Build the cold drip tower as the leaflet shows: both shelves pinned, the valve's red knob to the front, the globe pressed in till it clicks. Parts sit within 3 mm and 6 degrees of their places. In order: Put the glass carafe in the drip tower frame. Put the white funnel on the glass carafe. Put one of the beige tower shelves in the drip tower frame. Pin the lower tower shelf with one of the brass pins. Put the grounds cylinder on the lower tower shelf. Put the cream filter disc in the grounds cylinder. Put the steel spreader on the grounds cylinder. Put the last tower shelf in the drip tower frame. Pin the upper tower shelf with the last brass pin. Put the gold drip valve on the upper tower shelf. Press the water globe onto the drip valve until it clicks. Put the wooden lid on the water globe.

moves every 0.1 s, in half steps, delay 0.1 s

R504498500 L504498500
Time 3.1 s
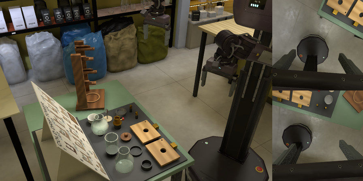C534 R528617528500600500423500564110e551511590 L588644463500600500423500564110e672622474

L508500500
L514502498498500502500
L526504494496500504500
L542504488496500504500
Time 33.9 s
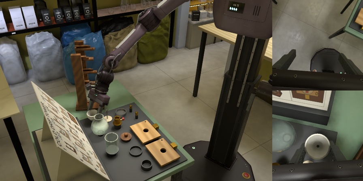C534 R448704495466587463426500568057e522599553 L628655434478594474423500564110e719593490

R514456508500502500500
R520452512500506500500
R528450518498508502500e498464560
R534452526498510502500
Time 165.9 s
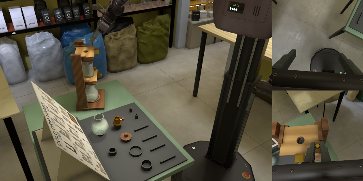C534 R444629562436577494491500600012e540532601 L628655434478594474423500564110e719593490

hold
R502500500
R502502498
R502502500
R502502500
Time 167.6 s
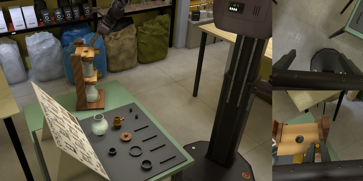C534 R444633561436577494491500600012e538533600 L628655434478594474423500564110e719593490

R504506500
R502506500
R504508498
R502498500
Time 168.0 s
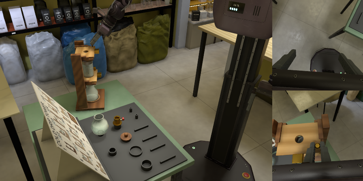C534 R444633561435576494491500600012e538533600 L628655434478594474423499564110e719593490

R502496498
hold
hold
hold
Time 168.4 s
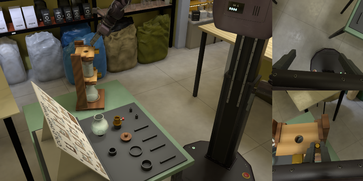C534 R444633561436577494491500600012e538533600 L628655434478594474423500564110e719593490

R504498498
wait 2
R502500500
R502502500
hold
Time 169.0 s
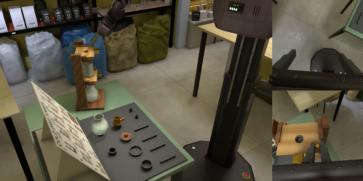C534 R444633561436577494491500600012e538533600 L628655434478594474423500564110e719593490

R502504500
R502506500
R502504500
R502502500
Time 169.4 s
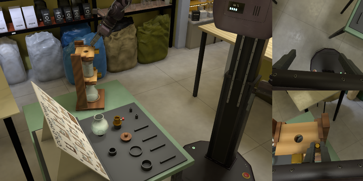C534 R444635561436577494491500600012e537533600 L628655434478594474423500564110e719593490

hold
R502500500
R502502500
R502504500
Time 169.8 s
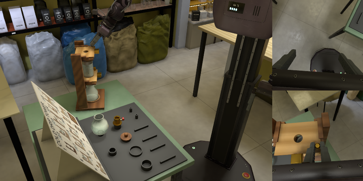C534 R444635561436577494491500600012e537534600 L628655434478594474423500564110e719593490

R502504502
R502504502
R502502500
hold
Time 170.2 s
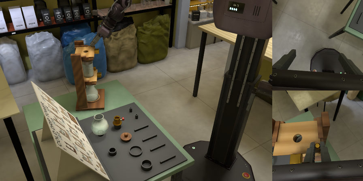C534 R444636562436576494491500600012e537534600 L628655434478594474423500564110e719593490

hold
R502504500
hold
R502506500
hold
R502508500
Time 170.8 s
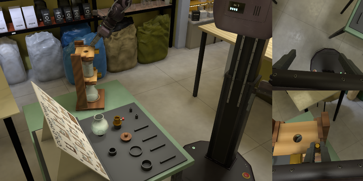C534 R444636562436576494491500600012e536534599 L628655434478594474423499564110e719593490

hold
R500500500500500500500
R502500500
hold
hold
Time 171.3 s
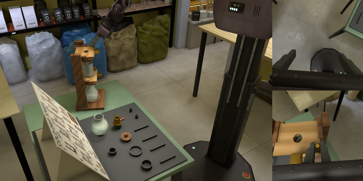C534 R444636562436576493491501600012e537534600 L628655434478594474423500564110e719593490

hold
hold
R504498500502500498514
R504496500502500498512
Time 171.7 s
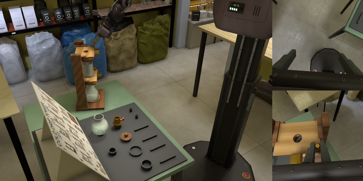C534 R444636562435576494491501600012e537534600 L628655434478594474423500564110e719593490

hold
hold
hold
hold
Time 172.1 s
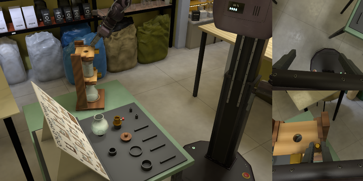C534 R444636562436577494491500600025e537534600 L628655434478594474423500564110e719593490

R504496500
R508494500
R514492500
R520490500
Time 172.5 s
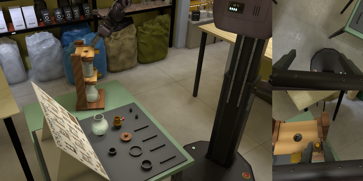C534 R445635562436577494491500600024e537533600 L628655434478594474423500564110e719593490

R526488502
R528486502
R526488502
R522490500
